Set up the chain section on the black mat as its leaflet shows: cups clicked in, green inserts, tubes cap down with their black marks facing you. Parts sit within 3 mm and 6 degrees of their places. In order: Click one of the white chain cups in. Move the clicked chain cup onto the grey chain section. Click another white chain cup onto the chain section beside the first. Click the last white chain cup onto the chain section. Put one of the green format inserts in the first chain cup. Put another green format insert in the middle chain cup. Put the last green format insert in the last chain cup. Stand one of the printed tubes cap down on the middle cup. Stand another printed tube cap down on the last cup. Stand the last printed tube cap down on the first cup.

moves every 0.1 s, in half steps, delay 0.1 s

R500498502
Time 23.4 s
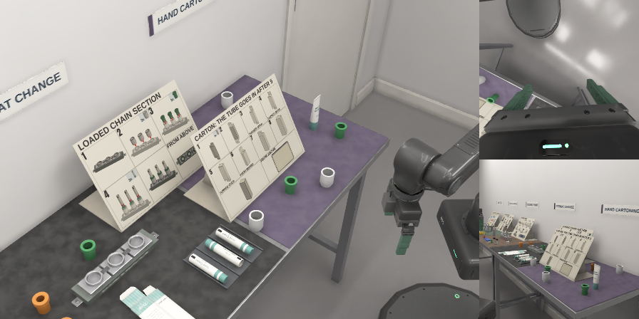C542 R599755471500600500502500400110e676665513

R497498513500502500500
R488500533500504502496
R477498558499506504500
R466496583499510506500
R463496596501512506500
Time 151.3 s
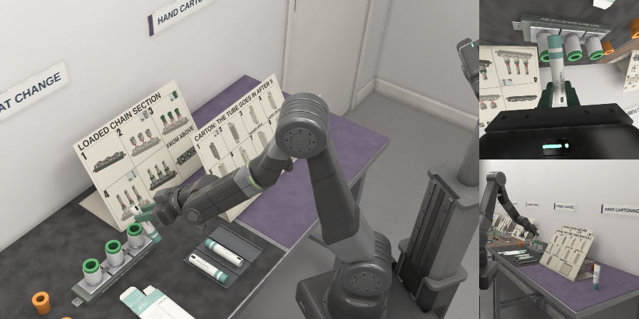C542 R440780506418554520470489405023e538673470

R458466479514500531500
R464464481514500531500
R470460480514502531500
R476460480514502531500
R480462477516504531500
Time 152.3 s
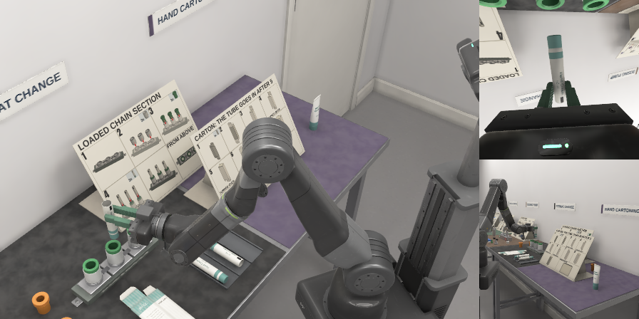C542 R424768497405502532468500405023e521683463

R494530500
R500514500
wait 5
R502498500
hold
hold
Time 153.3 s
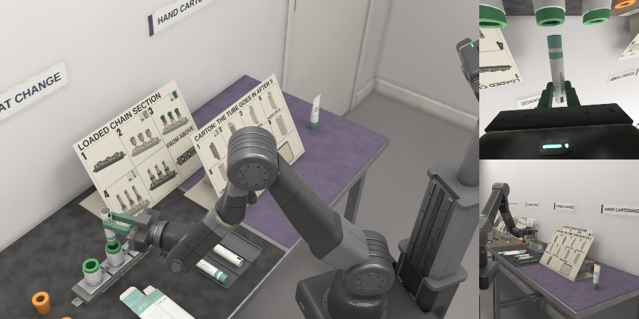C542 R423774497405501532468499405023e513689463

R504502498
R504506498
R504510500
R504512502
R504512502
R504510500
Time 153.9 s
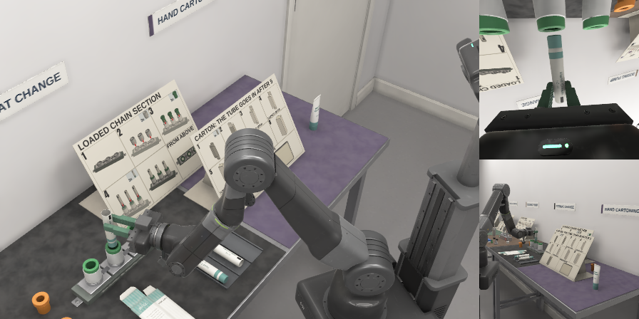C542 R423776497405501532468499405023e512690463

R504510500
R502512498
R502512498
R502514498500500500500
R502508500
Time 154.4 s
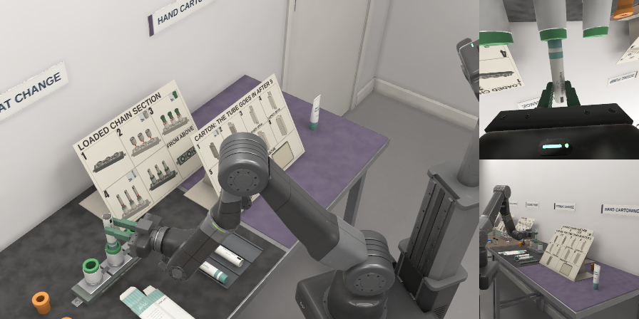C542 R423780497405501532468500405023e509693463

R502504500
hold
hold
R502502498
R502508498
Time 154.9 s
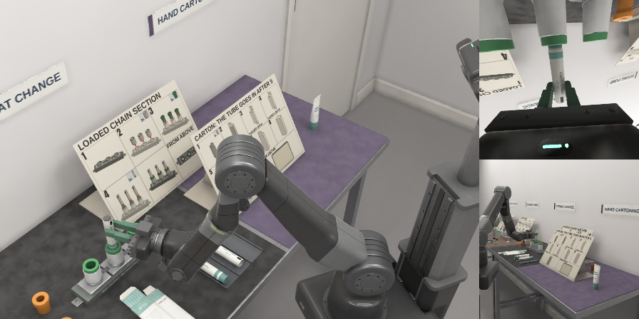C542 R423782497405500532468500405023e508694463

R502512500
R504514500
R504516500
R502518500
R502518500
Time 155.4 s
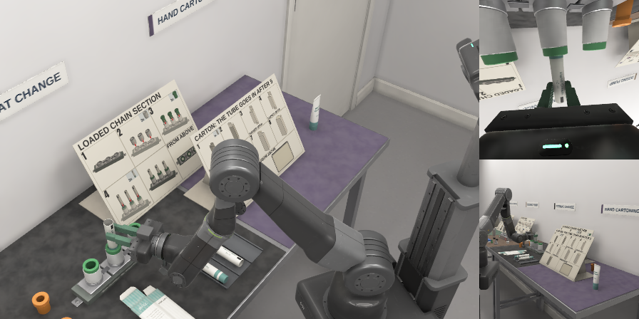C542 R423786497405500532468499405023e505697463

R504516500
R504516500
R502516500
R502512500
R502508498
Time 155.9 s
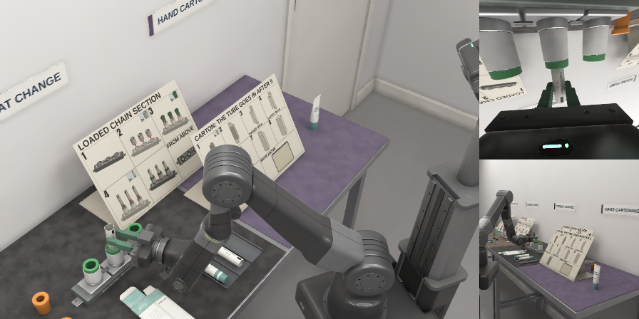C542 R423790497405500532468500405023e501701463

R502504498
R502502498
hold
hold
R504502500
R504504500
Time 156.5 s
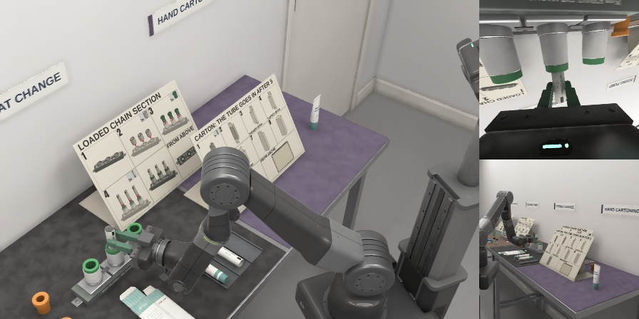C542 R423792497405500532468500405023e500703463

hold
hold
R502502500
R502500500500500498517
hold
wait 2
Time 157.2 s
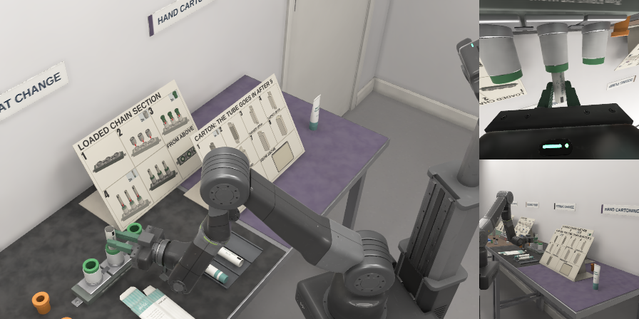C542 R423792497405500532468500405023e500703463

hold
hold
hold
hold
R517486493
R535474485
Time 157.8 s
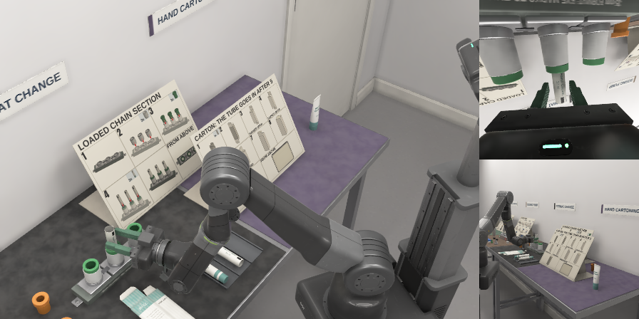C542 R423792497405500532468500405040e500703463

R550468478496498494500
R554474476489496487500
R537494483484494481500
R511516491480494477500
R498528494480494475500
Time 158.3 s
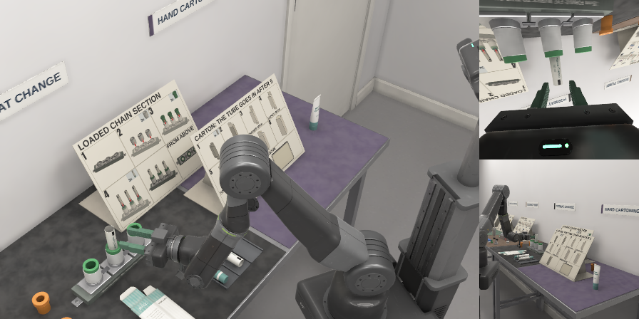C542 R433787492405511529471496404040e510691461

R500530494480494473500
R504530496480494471500
R510528495482496471500
R516526497482496471500
R520526496482496471500
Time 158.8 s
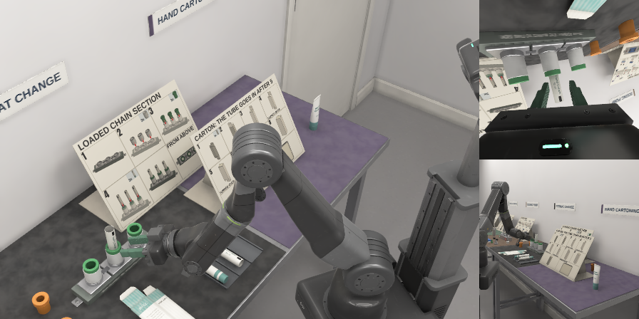C542 R433795491410538520473485405040e516686463

R526524498484498471500
R530522498486500471500
R534518499486500469500
R536516501486502469500
R540512503488504469500
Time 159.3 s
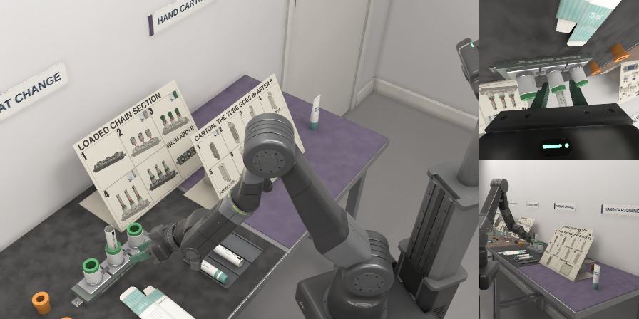C542 R439802491422561512470479407040e522682466

R544508503488504469500
R550506504490504469500
R555504508492506469500
R557500508493506466500
R559496509494506468500
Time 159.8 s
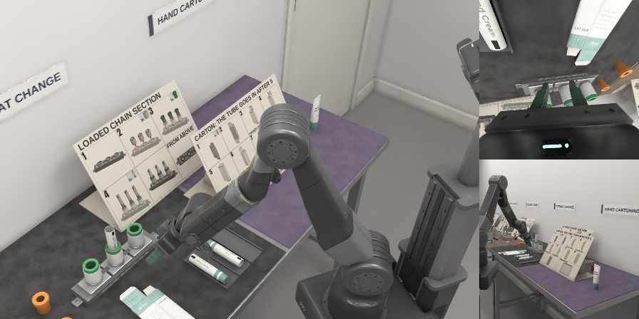C542 R452805492445584505459479411040e529678468

R561494513494508468500
R561492515496510468500
R563488515496510468500
R565488515497510468500
R565492513497510468500
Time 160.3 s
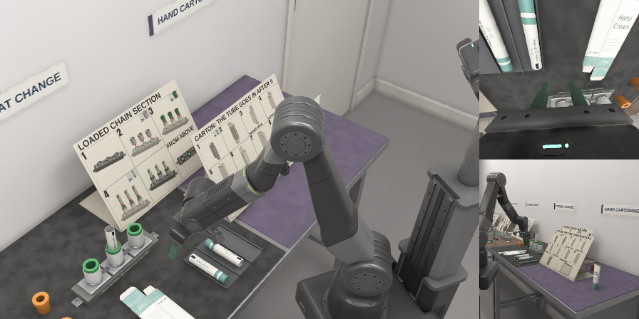C542 R468803496473596504447488416040e536674469

R561502511497510468500
R545522507496508474500
R526542502495506482500
R512544499495502488500
R506532500498500494500
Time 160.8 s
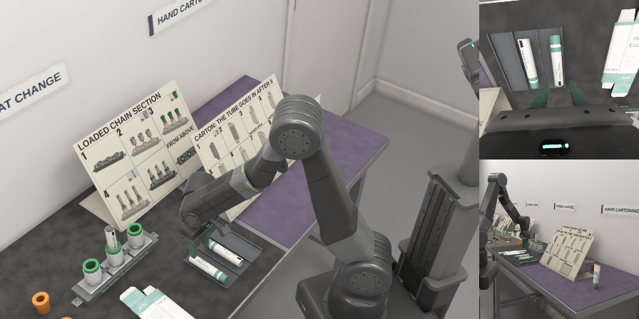C542 R481807498497600501439499421040e534675471

R504516500
hold
R502498498500500500500
hold
hold
hold
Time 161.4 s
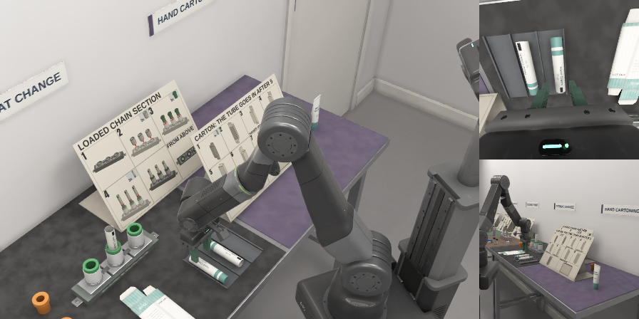C542 R482812499500600500439500421040e530678472

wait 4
R502506500
R502514500
R500524500
R500530500
R502532498
R502528498
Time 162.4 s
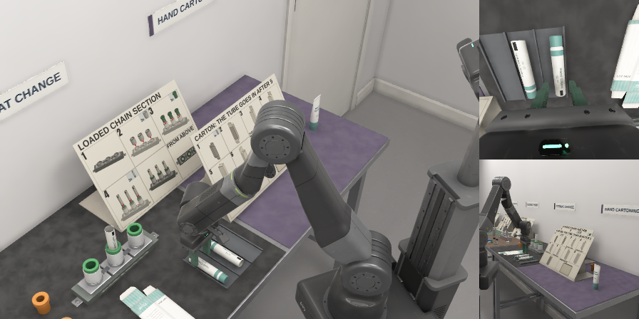C542 R482817499500600500439500421040e526680473

R504520498
R504512498
hold
hold
hold
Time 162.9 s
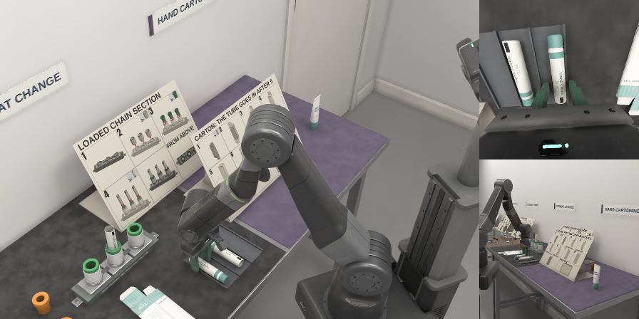C542 R482822498500600500439500421040e522683474

R502498500500500500496
hold
hold
R502498498500500500496
hold
R502500498500500500496
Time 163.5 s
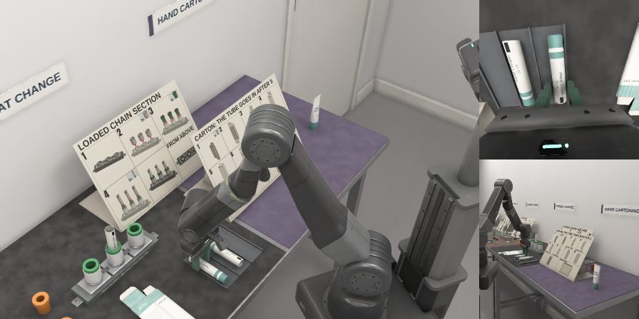C542 R482821498500600500439500421032e522683474

hold
R502498500500500500496
hold
R502498500500500502496
hold
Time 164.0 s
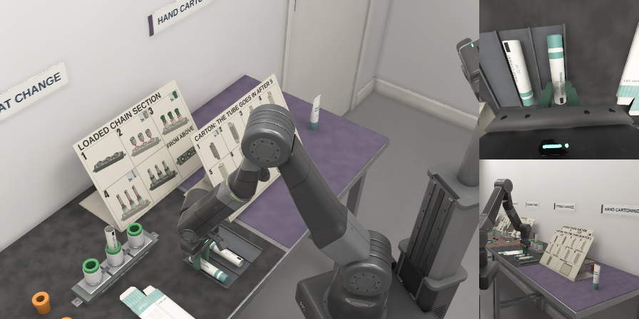C542 R482821499500600500439500421024e522683474

R502498498500500500496
hold
hold
hold
R500480500
R498456500502500502500
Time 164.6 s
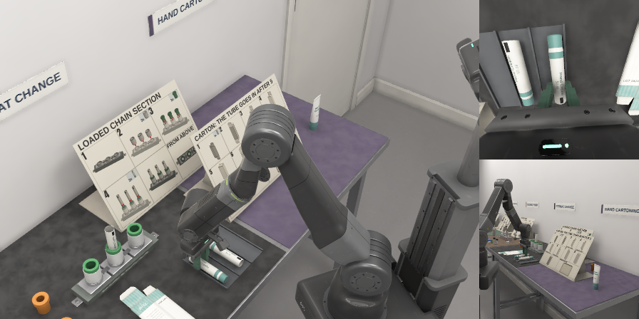C542 R482821498500600500439500421023e522683474

R498426500504500506500
R498406498507498510500
R500398498509496513500
R498400500511496515500
R490408499512494521500
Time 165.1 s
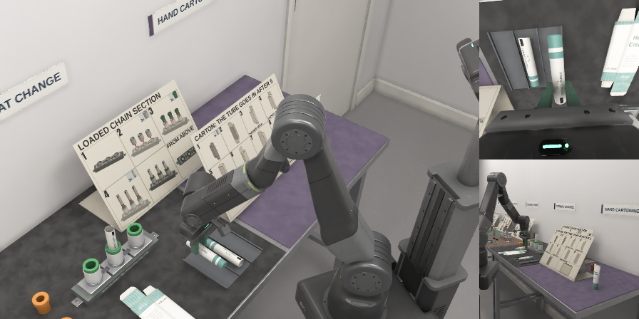C542 R481802498493600505440500420023e539673469

R478422496510492525500
R461454493506490530500
R447484490503488532500
R437500491501486532500
R435502491501488532500
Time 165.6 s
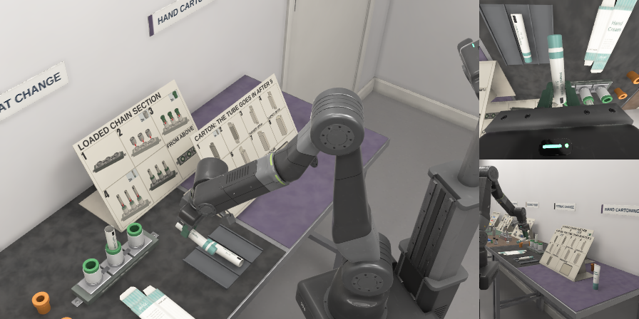C542 R473786497469595510448492415023e553667466

R437500495503490534500
R442496497505490534500
R444490498507490534500
R446488500507492534500
R450484504509494535500
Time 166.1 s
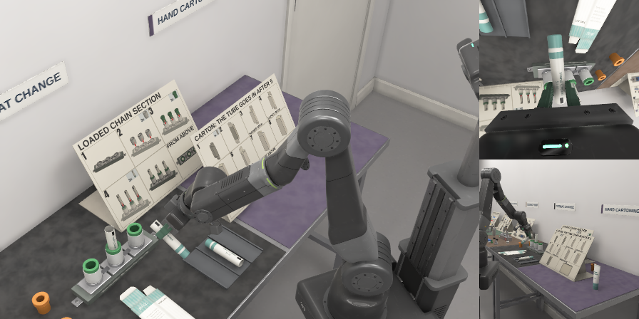C542 R457786496444583508460482410023e547669467

R454480506511496533500
R461478509513498533500
R465476513515500533500
R469474516514502531500
R473470518516502531500
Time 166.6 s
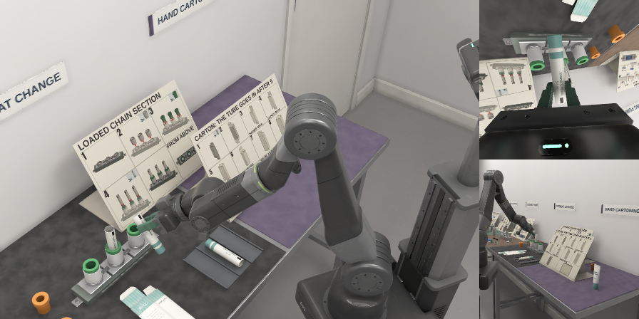C542 R444781498422561512470480407023e541672467

R479468520518504531500
R485468519518506531500
R490466521518506529500
R492466523520508527500
R498466522520510527500
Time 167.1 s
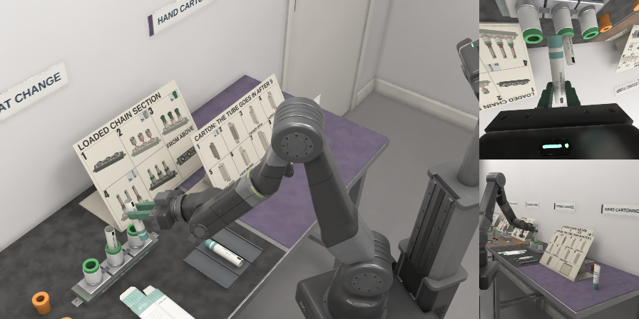C542 R438772504408531524471488405023e535674468

R502466522522510526500
R504480526522512524500
R500498528520512523500
R494524521513510515500
R489542513507504508500
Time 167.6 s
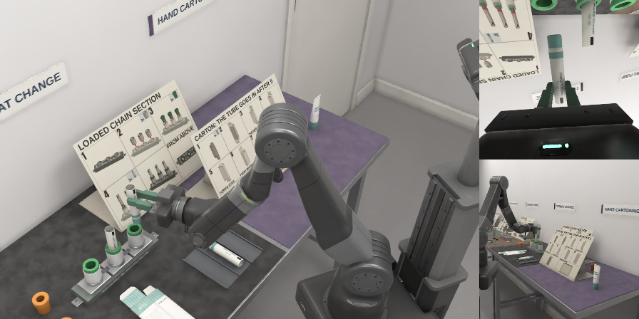C542 R437766511407504537463499407023e526680469

R489542507
R492530505502500500500
R500514500
hold
hold
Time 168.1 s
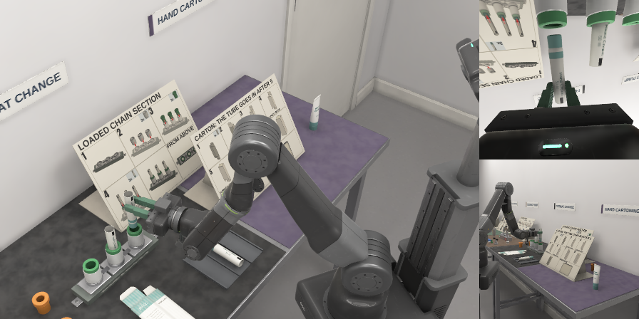C542 R434775513408500539461501408023e515688471

R502498500
hold
hold
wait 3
R504500498
R504504498
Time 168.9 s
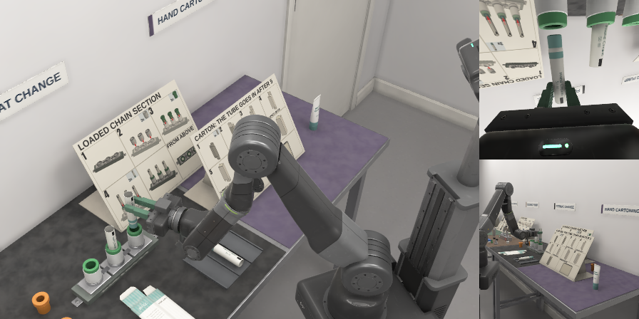C542 R434775513408500538462501408023e515688471

R504508498
R504512498
R504514498
R504514498
R502512500
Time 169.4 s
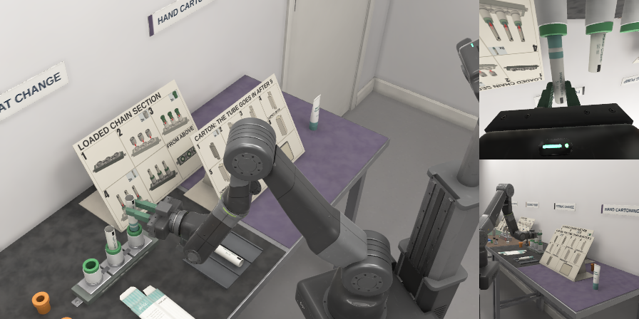C542 R435778513408501538462501408023e513690471

R502512500
R504508500
R504504498
hold
R502500500
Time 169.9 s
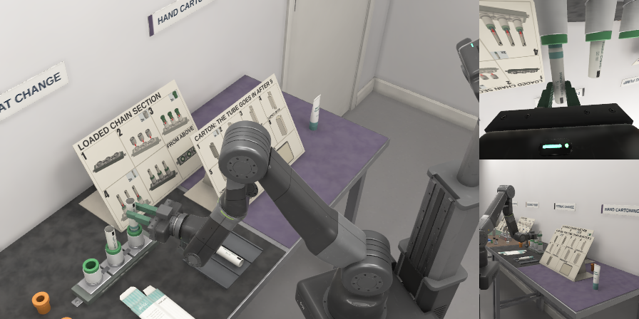C542 R435781513408500538462501408023e510692472

hold
hold
R504500498
R504506498
R504512500
R502518500
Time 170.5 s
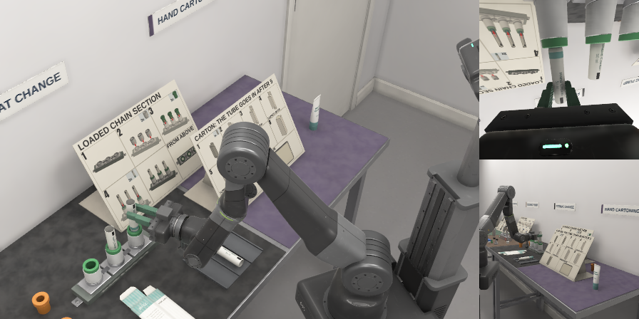C542 R435783513408500539461501408023e509693472

R502520498
R502518498
R504518498
R504520498
R504518500
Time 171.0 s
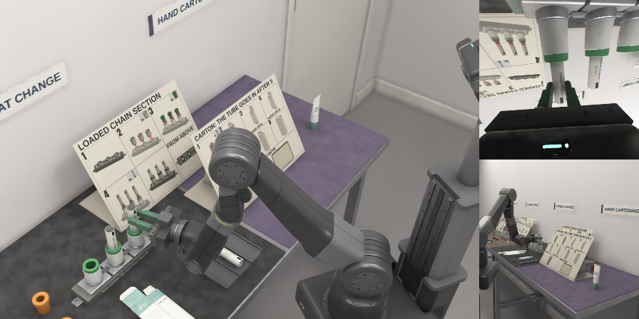C542 R435788513408500539461501408023e505698472

R504514500
R504510500
R502506498
R502504498
hold
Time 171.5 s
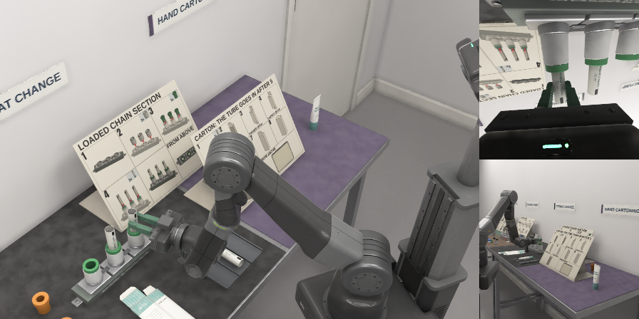C542 R435792513408500539461501408023e502701473

hold
hold
R504500498500500500517
hold
hold
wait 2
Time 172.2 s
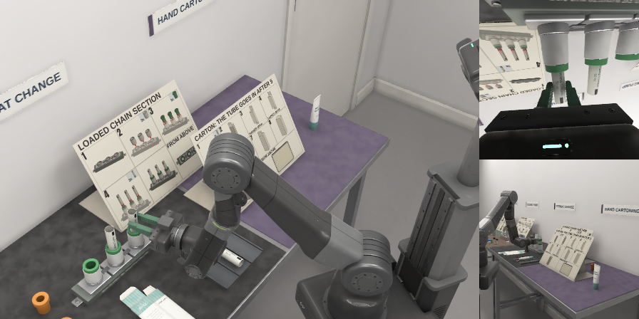C542 R435792513408500539461501408036e502701473

hold
R502496500
hold
hold
hold
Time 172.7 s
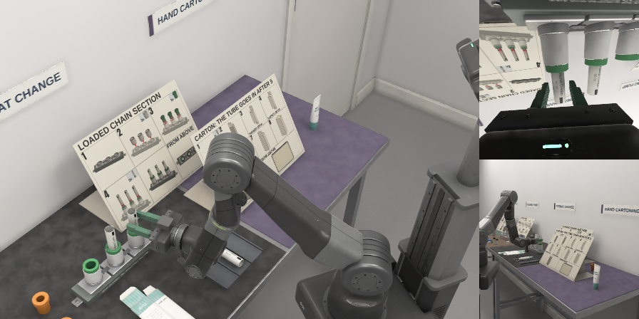C542 R435792513408500539461501408040e502701473

hold
R517486493
R533472485498500500500
R548460478496498496500
R556462476491498489500
R543486483485496483500
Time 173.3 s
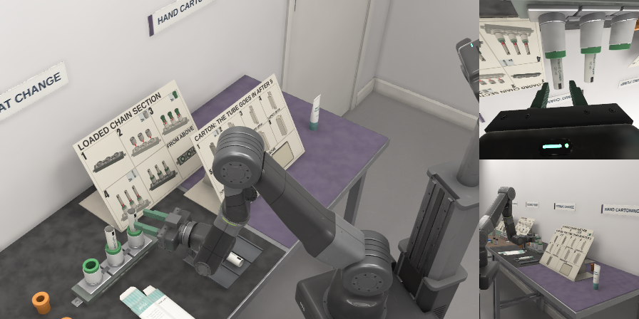C542 R440787510407502538462500407040e507695471

R521514490480496477500
R510530495480496475500
R510532493480496473500
R513530493480496473500
R515526493480496473500
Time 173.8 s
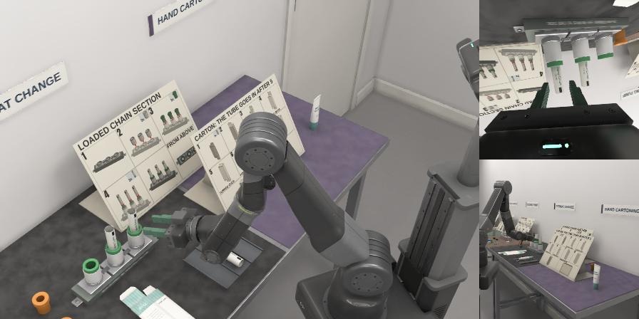C542 R447790508409527532464492407040e518685470

R523526492482496473500
R528526494482498471500
R534524493482498471500
R535520491484500471500
R540518493484500471500
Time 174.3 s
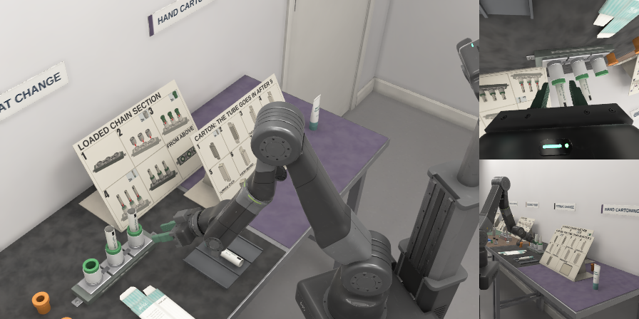C542 R454798506420556522463484408040e526680472

R544516493484500471500
R550514496486502469500
R554512496488504469500
R556510496488504471500
R560508495488504471500
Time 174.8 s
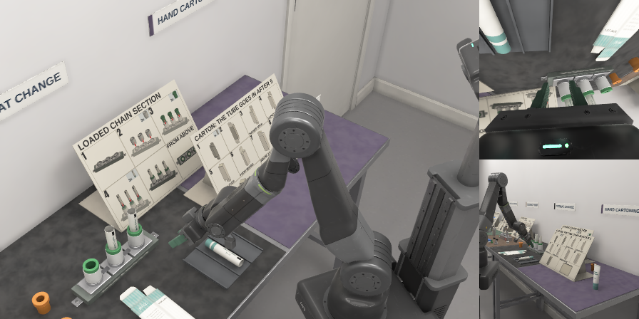C542 R465802505437576515458483411040e535675472

R564506495488504469500
R566502497490506469500
R568498499492506469500
R568494501492506469500
R570490501493508466500
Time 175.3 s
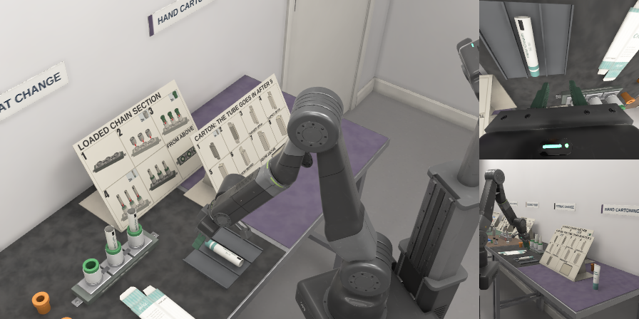C542 R484804504464593508448488415040e544671472

R570488499494508468500
R570494499494508468500
R566506499494508468500
R546526498494506474500
R526542496495504482500
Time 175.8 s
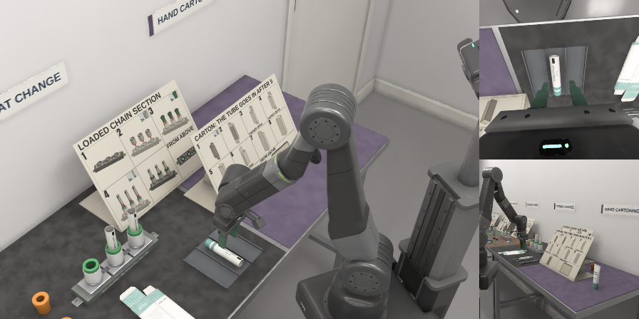C542 R502803504493600504440499420040e550668471

R512542497495502490500
R508532497496502494500
R506516500
hold
R502500498
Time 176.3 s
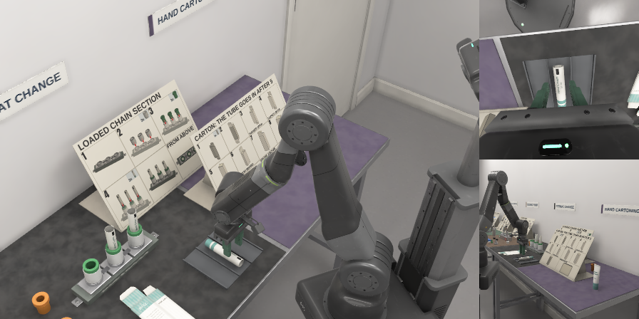C542 R504811504500600500439500421040e541672475

hold
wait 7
R502506500
R502514500
R500522498
R500528498
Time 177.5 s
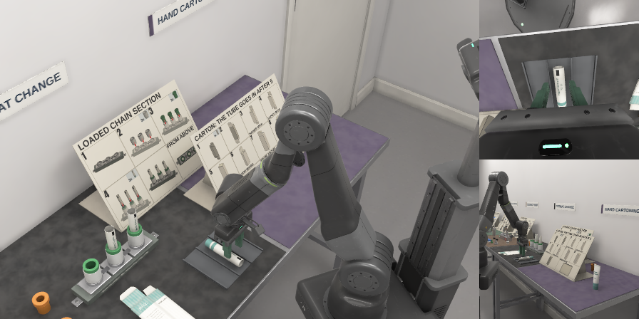C542 R504813504500600500439500421040e539673476

R500532500
R500530500
R500522500
R502512498
R502504498
